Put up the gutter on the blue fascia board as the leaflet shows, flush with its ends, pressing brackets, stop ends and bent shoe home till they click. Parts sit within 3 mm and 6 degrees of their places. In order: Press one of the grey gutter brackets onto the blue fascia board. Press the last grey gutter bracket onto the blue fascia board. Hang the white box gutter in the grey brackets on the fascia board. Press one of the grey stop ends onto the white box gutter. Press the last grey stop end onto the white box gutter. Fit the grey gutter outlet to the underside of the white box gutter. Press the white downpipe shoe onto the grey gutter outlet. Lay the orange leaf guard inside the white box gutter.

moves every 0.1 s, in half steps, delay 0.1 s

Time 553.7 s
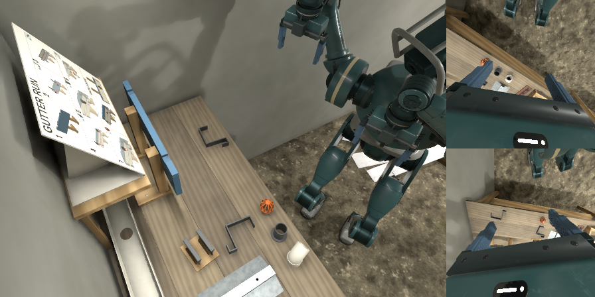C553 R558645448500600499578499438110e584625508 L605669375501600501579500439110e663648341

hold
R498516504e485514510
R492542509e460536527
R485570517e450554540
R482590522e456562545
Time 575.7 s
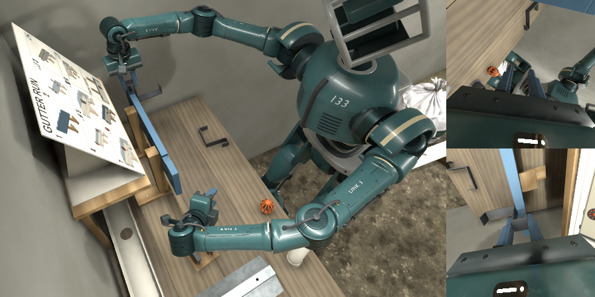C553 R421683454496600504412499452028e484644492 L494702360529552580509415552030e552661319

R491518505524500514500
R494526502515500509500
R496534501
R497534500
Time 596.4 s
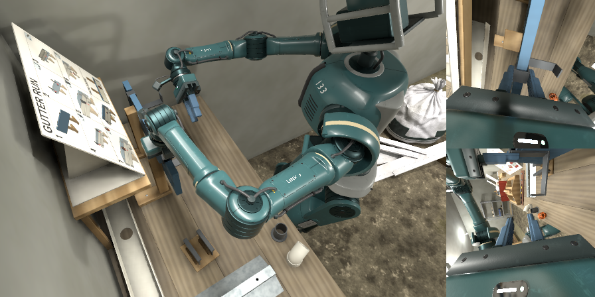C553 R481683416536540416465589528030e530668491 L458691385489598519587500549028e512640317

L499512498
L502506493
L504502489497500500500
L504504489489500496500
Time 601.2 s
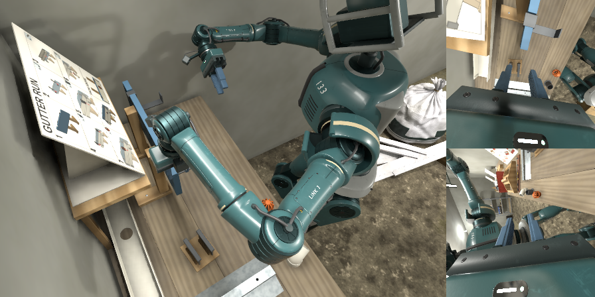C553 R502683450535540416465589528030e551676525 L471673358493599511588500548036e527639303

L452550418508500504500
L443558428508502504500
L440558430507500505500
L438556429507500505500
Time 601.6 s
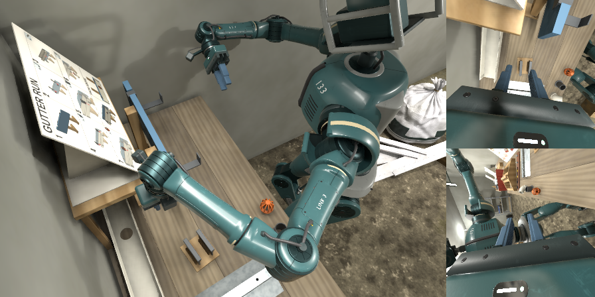C553 R504683454536540416465589528030e553675528 L463682340491598519588499548036e533645298

L441558432507500505500e486500508
L446566438507500505500e485502510
L452574446507500505500
L466580463505500503500
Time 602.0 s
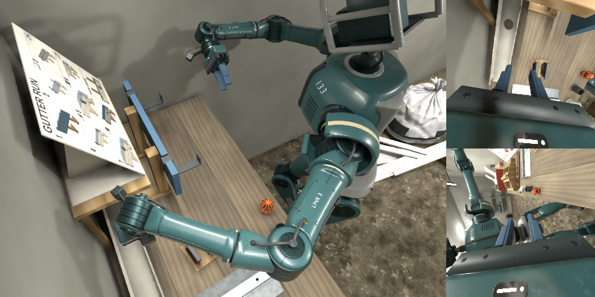C553 R504683454536540416465589528030e553675528 L451694326488596524588499548036e530646299

L475584479
L485586491502500503500
L493586501
L498588504502500503500
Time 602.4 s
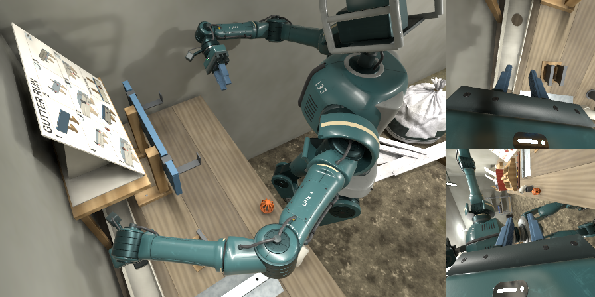C553 R504683454536540416465589528030e553675528 L445712320487595527588499547036e527650301

L499586508
L494574518501500502500
L488558533
L480534546
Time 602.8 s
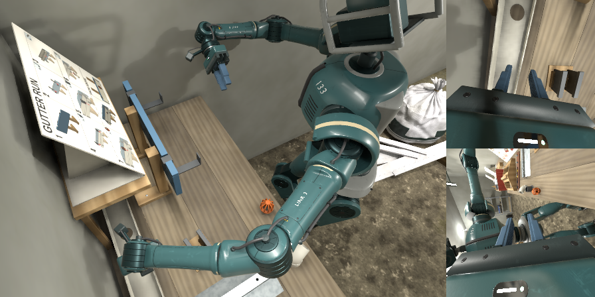C553 R504683453536540416465589528030e553675528 L444729322486595528588499547036e524655303

L478518553
L478506553
L480504546
L488502527
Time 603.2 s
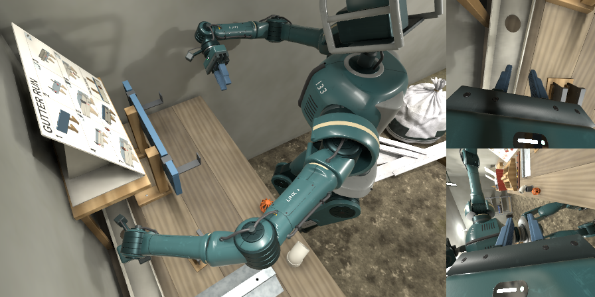C553 R504683454536540416465589528030e553675528 L440735333486595528588499547036e518657308

L496500508
hold
hold
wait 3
L498522504
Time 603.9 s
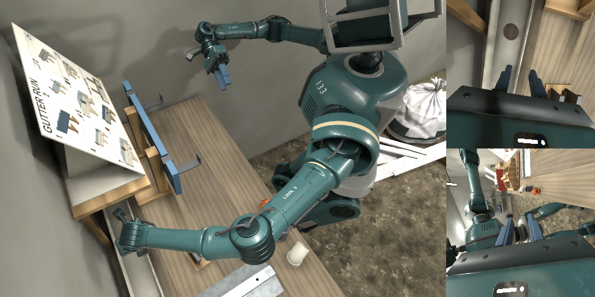C553 R504683454536540416465589528030e553675528 L439735336485595528588500547036e517658310

L495544509e482514519
L493556513
L490552513
L493548513
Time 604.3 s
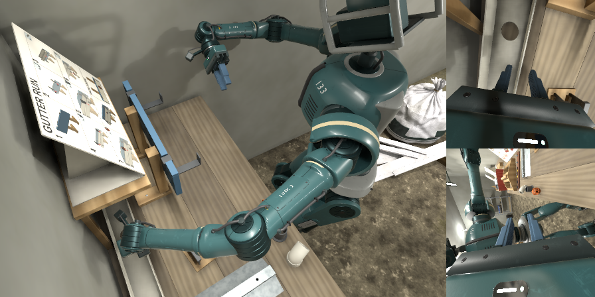C553 R504683454536540416465589528030e553675528 L438742338486595528588499547036e514660313

L493540513
L496524508
hold
hold
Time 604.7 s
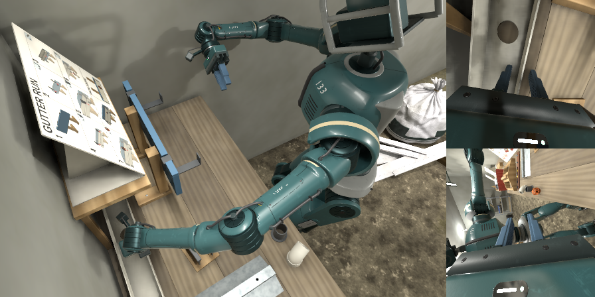C553 R504683454536540416465589528030e553675528 L436750340486595528588499547036e511665318

L499500498500500500464
hold
hold
hold
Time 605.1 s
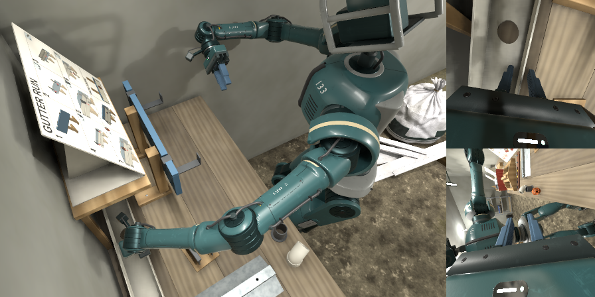C553 R504683454536540416465589528030e553675528 L436750340486595528588499547025e511665318

hold
hold
hold
hold
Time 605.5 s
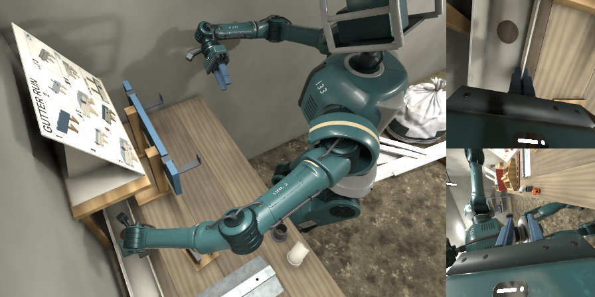C553 R504683454536540416465589528030e553675528 L436750340486595528588499547003e511665318

L509476498
L519452492
L529436479501500502500
L542436466501498502500
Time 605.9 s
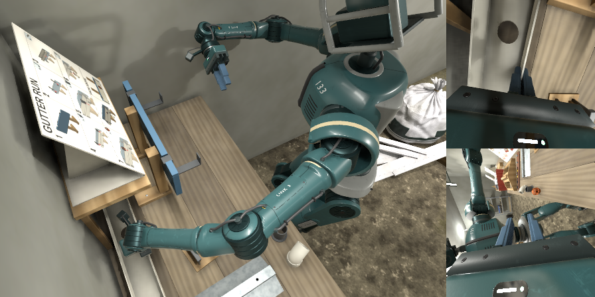C553 R504683454536540416465589528030e553675528 L439744339486595528588499547003e513662314

L554440452
L563444447502496499500
L573448444502494499500
L577452446500492500500
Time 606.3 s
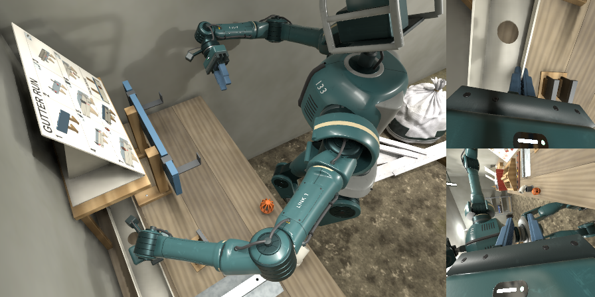C553 R504683453536540416465589528030e553675528 L451732329485595528587499550003e526655302

L585458446500488500500
L590460449500486500500
L595462453500488500500
L596458460500490500500e613516474
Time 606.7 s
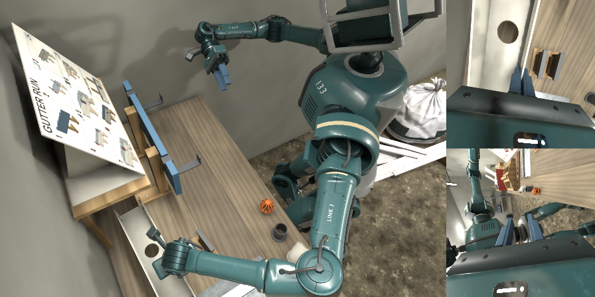C553 R504683453536540416465589528030e553675528 L469724318482595526582499557003e547654290

L596452467500496500500
L595444478500504500500
L592434488500512500500
L588428499502520499500e579512503
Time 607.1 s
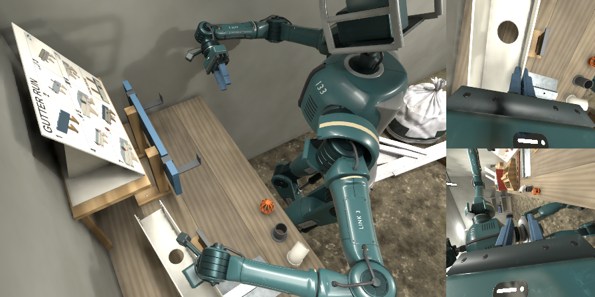C553 R504683453536540416465589528030e553675528 L489713312482595526582500558003e571657286

L583422511502526499500e566516506
L577416520500532500500e549514507
L570416534500534500500e532508505
L561418548502532499500e517504502
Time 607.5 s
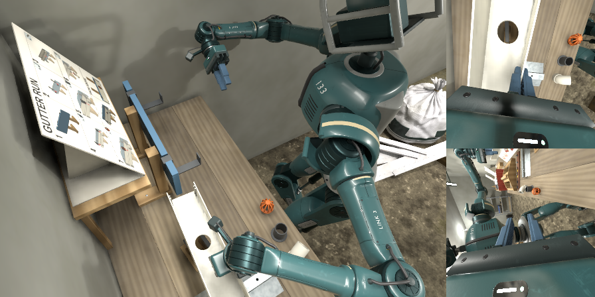C553 R504683453536540416465589528030e553675528 L506697314487595529591500541003e585660287

L543428570502524499500e493500498
L524440591500518500500e467496493
L498458604
L476472608502502499500
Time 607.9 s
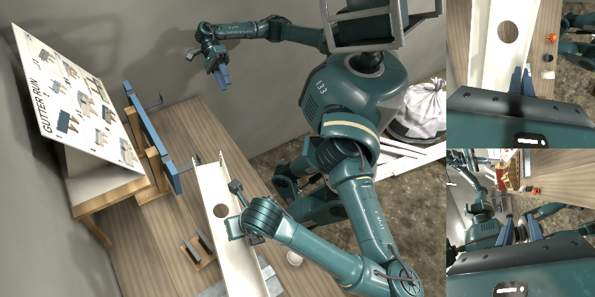C553 R504683453536540416465589528030e553675528 L514683330492595530596500527003e584660287

L465484610503496500500
L459492609503492500500
L458494608501492502500
L459494609501492502500
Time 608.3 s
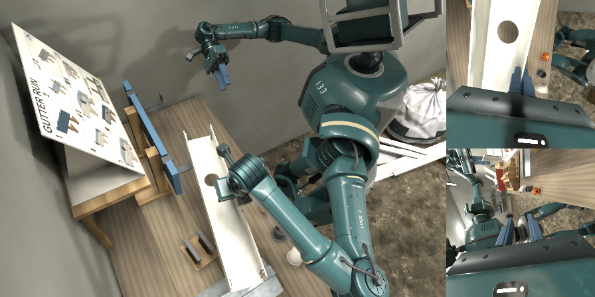C553 R504683453536540416465589528030e553675528 L507681352491595530595499531003e566655286

L459492609501492502500
L459492609503490500500
L457492610503490500500
L457494610501492502500e388474568
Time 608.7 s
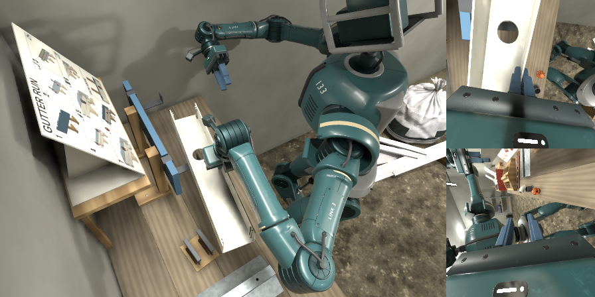C553 R504683453536540416465589528030e553675528 L499680374489595530593499538003e541650293

L459494606500492500500e399472575
L458494605501492502500e409472582
L454498603501492502500e418482586
L450502598501494502500e429488584
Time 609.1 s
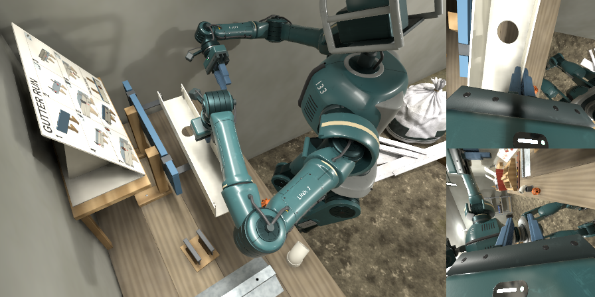C553 R504683454536540416465589528030e553675528 L490679396487595529590499544003e519645309

L449508587501494502500e443492579
L449510574
L447512565501496502500
L445516562
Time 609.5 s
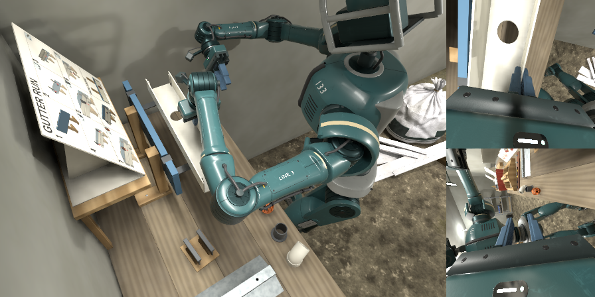C553 R504683454536540416465589528030e553675528 L480681413486595529588499547003e506643325

L443518560
L445520556498498501500
L448522554
L456528545
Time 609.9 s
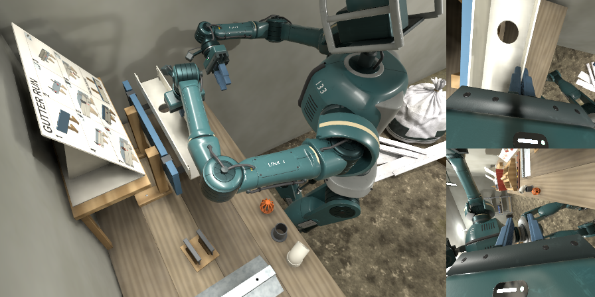C553 R504683454536540416465589528030e553675528 L468685426486595528587499549003e500644339

L468534528
L482534512
L491522502501498502500
hold
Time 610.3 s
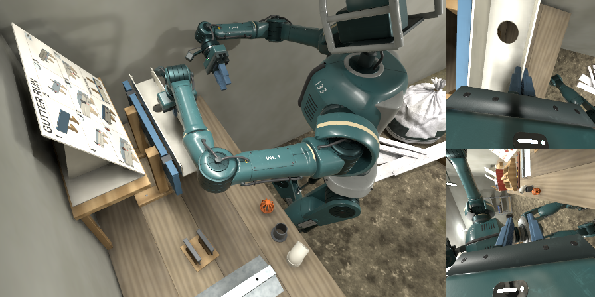C553 R504683454536540416465589528030e553675528 L462692431485595528587499549003e497647346

hold
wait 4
L495510494
L491520489
L493528491
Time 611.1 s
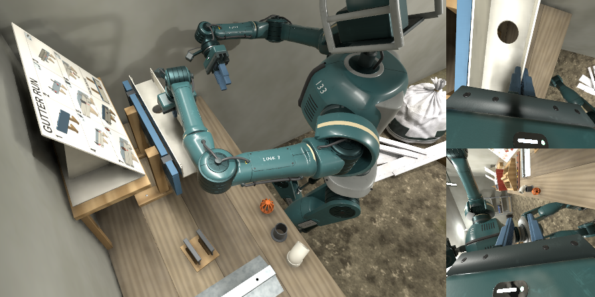C553 R504683454536540416465589528030e553675528 L462693431485595528587499549003e497648346

L498530497
L499538498
L500540500
R500500500 L500534500
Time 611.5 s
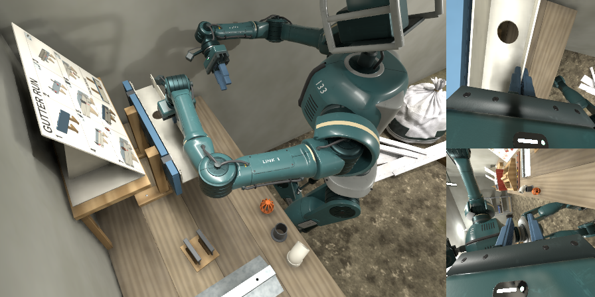C553 R504683454536540416465589528030e553675528 L461700430485595528587499549003e497651345

L500526500
L502516499
L502504499500500500500
hold
